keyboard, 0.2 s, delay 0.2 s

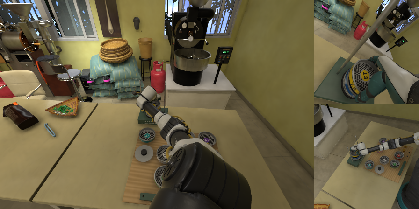R -32 617 756, 2 100 7, 22 -7 97, 96, tips 15 -12 122, 21 114 119, 4 110 124, -13 105 122, -28 104 103. Base. Head -62 38. Camera 748, 0 63 78, 100 0 0

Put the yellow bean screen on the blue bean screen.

> x2
